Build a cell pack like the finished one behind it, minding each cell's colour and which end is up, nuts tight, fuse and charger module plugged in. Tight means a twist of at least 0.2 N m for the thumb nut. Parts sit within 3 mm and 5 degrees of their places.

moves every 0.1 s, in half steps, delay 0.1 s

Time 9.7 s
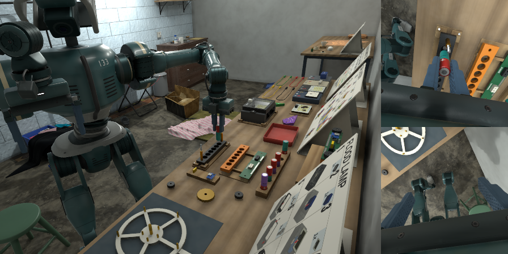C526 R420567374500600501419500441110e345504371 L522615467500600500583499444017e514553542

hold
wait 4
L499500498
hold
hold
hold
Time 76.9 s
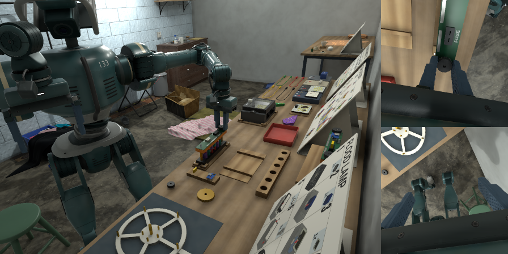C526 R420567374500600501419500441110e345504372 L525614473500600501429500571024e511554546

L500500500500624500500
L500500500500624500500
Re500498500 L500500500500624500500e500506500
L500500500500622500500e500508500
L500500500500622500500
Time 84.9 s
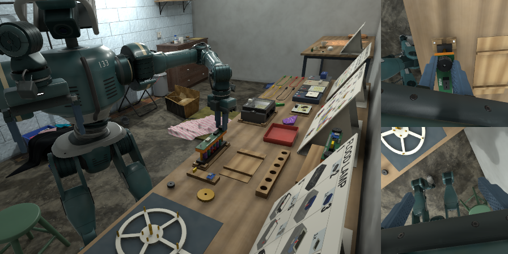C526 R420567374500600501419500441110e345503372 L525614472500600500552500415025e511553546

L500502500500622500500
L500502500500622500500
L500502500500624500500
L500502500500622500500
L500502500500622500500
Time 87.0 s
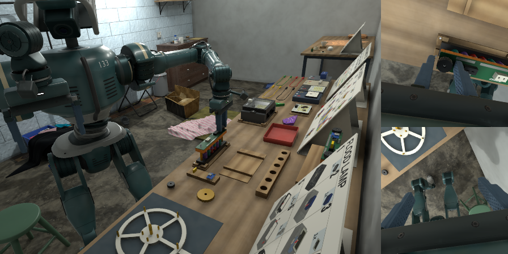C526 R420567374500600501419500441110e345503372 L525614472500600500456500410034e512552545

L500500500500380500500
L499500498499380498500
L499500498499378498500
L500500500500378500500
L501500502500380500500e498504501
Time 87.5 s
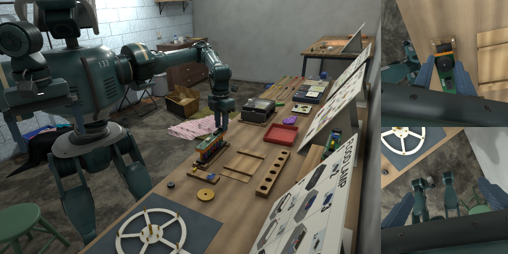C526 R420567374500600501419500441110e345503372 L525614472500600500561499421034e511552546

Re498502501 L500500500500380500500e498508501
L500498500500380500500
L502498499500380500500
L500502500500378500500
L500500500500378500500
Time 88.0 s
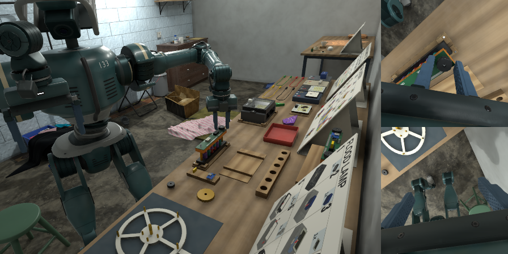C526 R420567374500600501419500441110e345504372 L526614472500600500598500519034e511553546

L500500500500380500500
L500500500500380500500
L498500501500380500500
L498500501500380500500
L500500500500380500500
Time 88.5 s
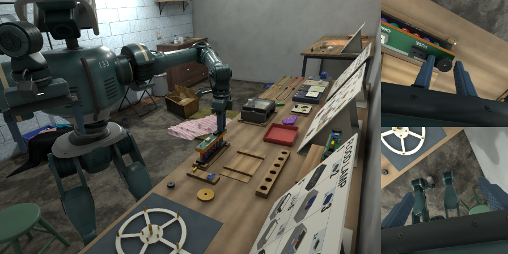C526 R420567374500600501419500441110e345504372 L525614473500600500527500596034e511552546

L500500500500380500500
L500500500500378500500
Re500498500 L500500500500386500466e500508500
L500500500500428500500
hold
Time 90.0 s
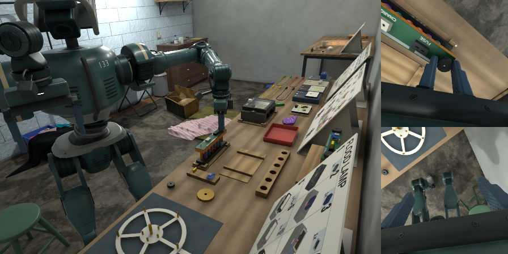C526 R420567374500600501419500441110e345503372 L525614473500600500529500596025e511552546

L500500500500620500500
L500500500500620500500
L500500500500622500500
L500500500500622500500e502506499
L500500500500620500500e502506499
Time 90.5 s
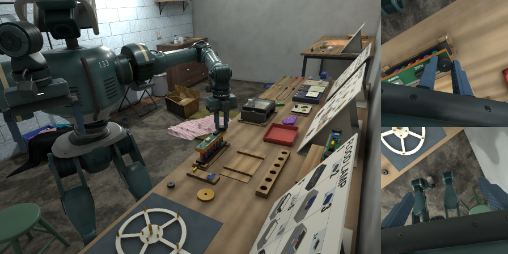C526 R420567374500600501419500441110e345503372 L526614472500600500599500516025e511552546

L500500500500620500500e502502499
L500500500500620500500e502500499
L500500500500620500500e502502499
L500500500500622500500
L500500500500622500500
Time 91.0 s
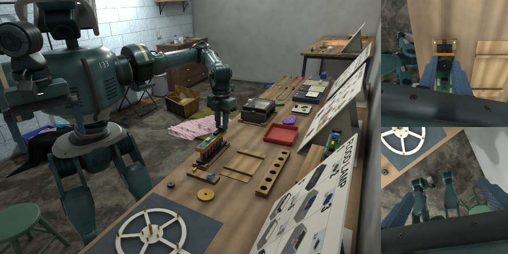C526 R420567374500600501419500441110e345504372 L526614472500600500559500419025e511553546

L500500500500620500500
L500500500500620500500
L500500500500620500500
L500500500500622500500
L500500500500622500500
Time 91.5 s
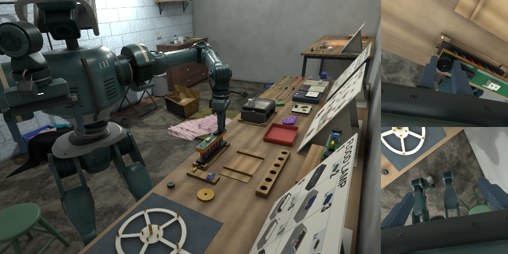C526 R420567374500600501419500441110e345504372 L525614472500600500455500411025e511552546

L498500501500614500500
L498500501500572500500
L500500500500530500500
hold
hold
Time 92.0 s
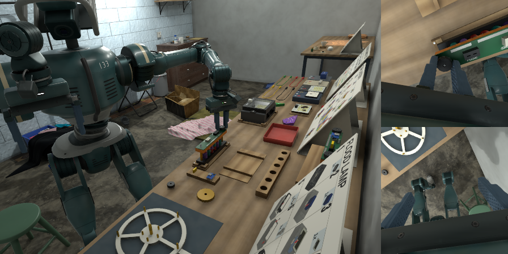C526 R420567374500600501419500441110e345504372 L525614472500600500406500466024e511552546

L500500500500502500515
L500500500500502500510
hold
hold
hold
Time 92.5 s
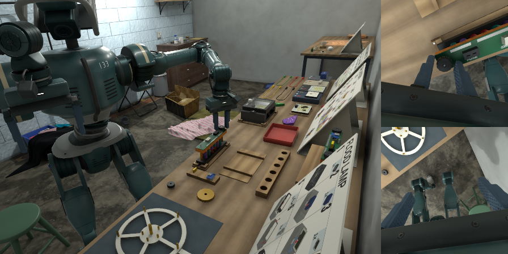C526 R420567374500600501419500441110e345504372 L525614472500600500405500467034e511552546

hold
L499482498500494500512
L493464492500490500500
L477458470500484500500
L457464445500478500500
L440478425500474500500
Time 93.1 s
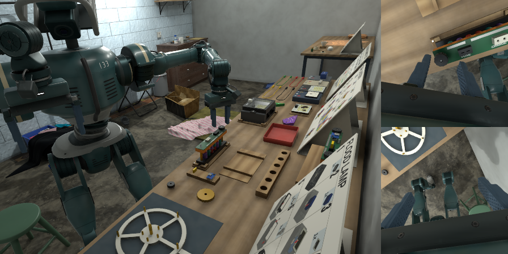C526 R420567374500600501419500441110e345504372 L523608470500600500408500461046e513552544

L432490419500476500500
L430496417500476500500
L432498416500476500500
L432498416500476500500e532516387
L431498415498476501500
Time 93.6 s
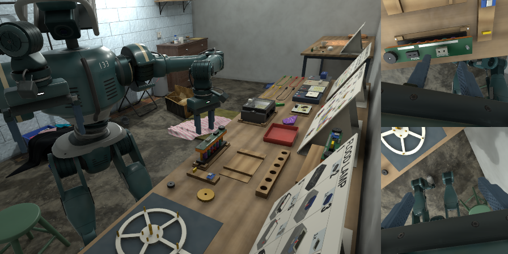C526 R420567374500600501419500441110e345504372 L506605448500600500419500441046e524559521

L431500415498476501500
L429502416498476501500
L432500416500476500500
L433502418500476500500
L441520427500478500500
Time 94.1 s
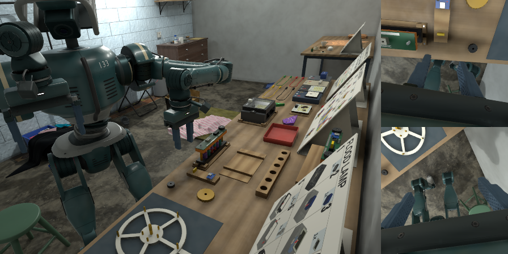C526 R420567374500600501419500441110e345503372 L487605425500600500434500425046e527562488

L454538442498482501500e480514432
L471556464498490501500e485522465
L486566481
L495574494
L500574500
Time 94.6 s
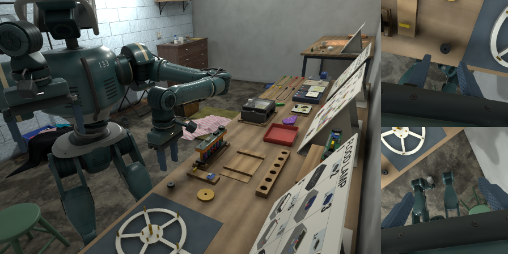C526 R420567374500600501419500441110e345503372 L477616412500600500444500417046e522568472

L501560502
L501544502
L501524502
hold
L500500500
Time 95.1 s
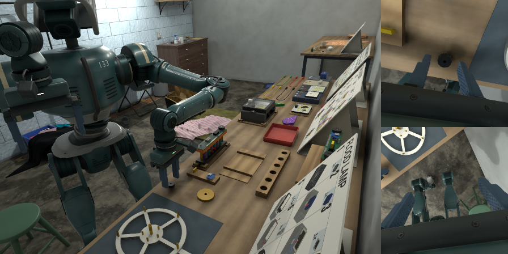C526 R420567374500600501419500441110e345503372 L477630412500600500444500417046e521574473

hold
L498504501
L497516500
L494528500500500500460
L497522500500500500460
L500508500499498498460
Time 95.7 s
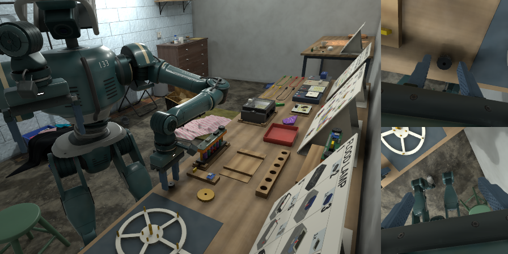C526 R420567374500600501419500441110e345503372 L476633412499600500444500417042e521576473

L500500500499500498467
L500500500500500500500
hold
L500496500
L500480500
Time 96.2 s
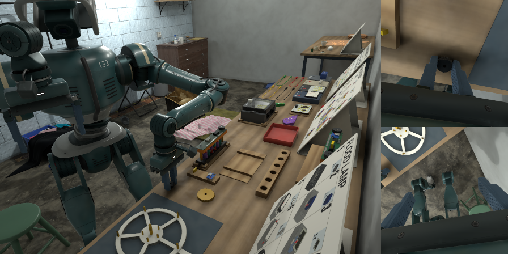C526 R420567374500600501419500441110e345503372 L476634412500600500444500417025e521576473

L500458500
L499432498
L500412500
L508402506
L515406514500494500500
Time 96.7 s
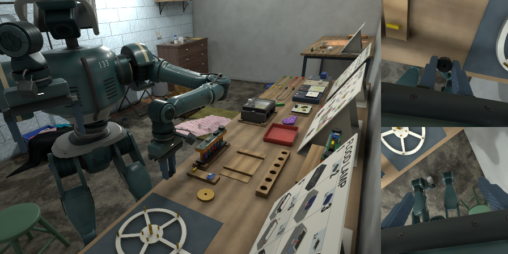C526 R420567374500600501419500441110e345503372 L476620412500600499444499417025e522570472

L520428520500466500500
L524456527501436502500
L529472530501416502500
L533480535500410500500
L537486537500410500500
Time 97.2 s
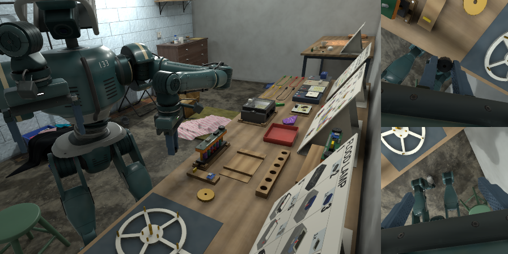C526 R420567374500600501419500441110e345503372 L482604418499600499481499402025e525563478

L540490540500410500500
L541490541500410500500
L541490541502410499500e509486559
L541490541501410502500e504484560
L538490541501408502500
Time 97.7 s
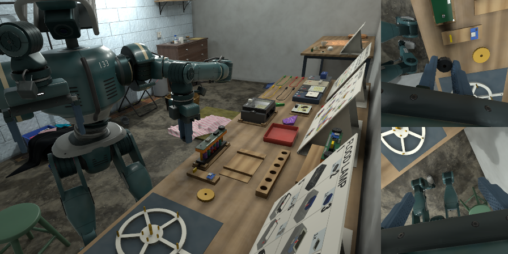C526 R420567374500600501419500441110e345504372 L493600428501600499560499420025e528560493

L537492539500410500500
L534498536502416499500
L528510529502434499500
L521526521500456500500
L512536511500478500500
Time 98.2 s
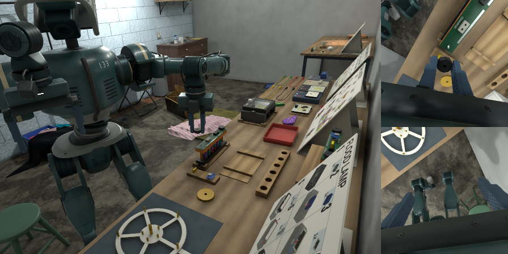C526 R420567374500600501419500441110e345504372 L502599438500600500599500483025e527559508

L504536505
L500524500
hold
hold
hold
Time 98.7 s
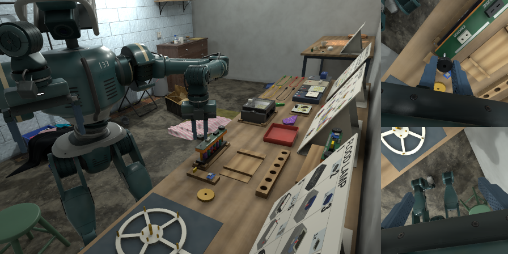C526 R420567374500600501419500441110e345504372 L504606440500600500600499493025e527561511

L499518498
L499532498
L498532501
L500522500
L500516500
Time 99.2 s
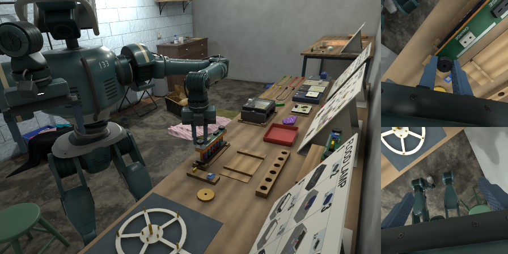C526 R420567374500600501419500441110e345504372 L503612440501600500600499493025e526562511

L500516500
L500510500
hold
hold
L499504498500544500500
L497504500500590500500
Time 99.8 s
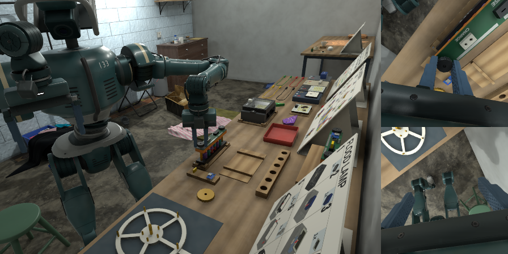C526 R420567374500600501419500441110e345504372 L504614440501600500600499493025e526563511

L497504500500610500500e501494502
L498504501500612500500e500492500
L498504501500612500500
L498504501500612500500
L498504501501612502500
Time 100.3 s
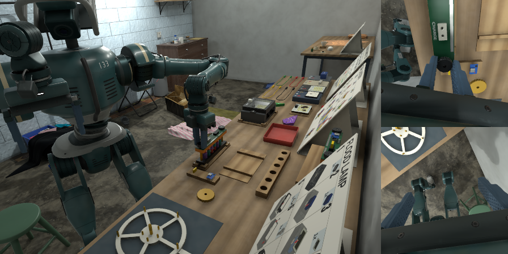C526 R420567374500600501419500441110e345504372 L503614440501600499555499417025e526562511

L498504501501612502500
L498502501500612500500
L498502501500612500500
L498502501501612502500
L500502500501612502500e501492502
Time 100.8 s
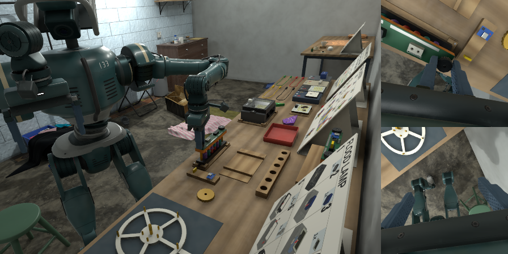C526 R420567374500600501419500441110e345504372 L503614440500600499459499409025e526562512

L500502500500612500500
L500502500500612500500
L500502500500612500500
L500502500500604500500
L500502500500566500500
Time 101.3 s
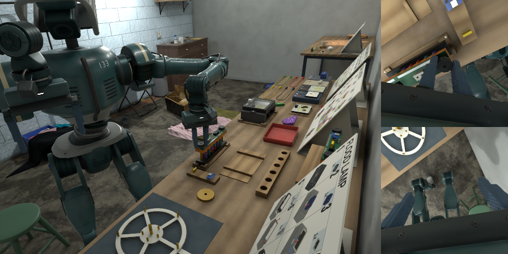C526 R420567374500600501419500441110e345504372 L503614440500600500401500487025e526561512

L500502500500526500500
hold
hold
L498502501500500500515
L498502501500500500509
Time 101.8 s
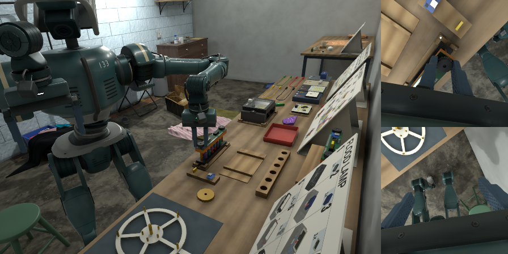C526 R420567374500600501419500441110e345504372 L503614440500600500401500517025e526561512

hold
hold
L502500499500492500500
L502500499500450500500
L500500500500404500500
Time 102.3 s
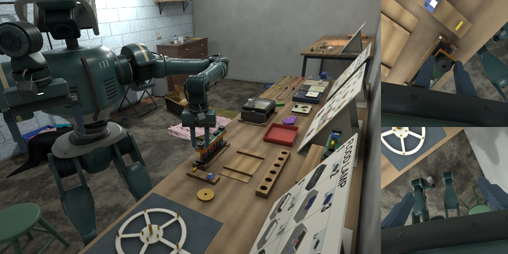C526 R420567374500600501419500441110e345504372 L502614440500600500401500515034e526561512

L500500500500382500500e501496502
L500500500500378500500
L500498500500376500500
L500498500500378500500
L500500500500378500500
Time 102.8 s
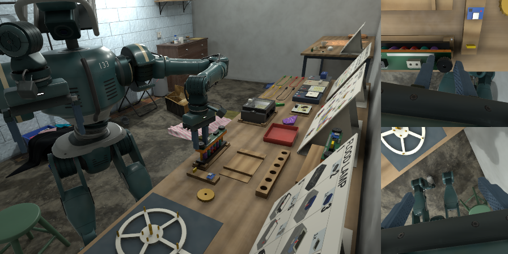C526 R420567374500600501419500441110e345504372 L503614440500600500435500424034e526562511

L500500500500378500500
L500500500500376500500
L500500500500376500500e500496500
L500500500500378500500
L500498500500378500500
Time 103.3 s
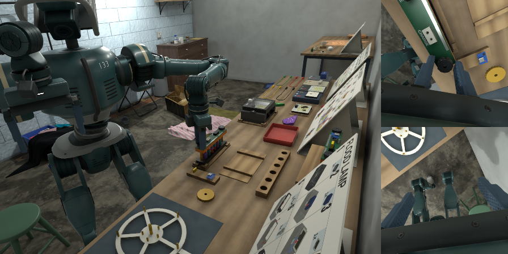C526 R420567374500600501419500441110e345504372 L503614440500600500540500408034e526562511

L500500500500378500500
L499500498499378498500
L500500500499376498500
L500500500500378500500e501498502
L500500500500378500500e501496502
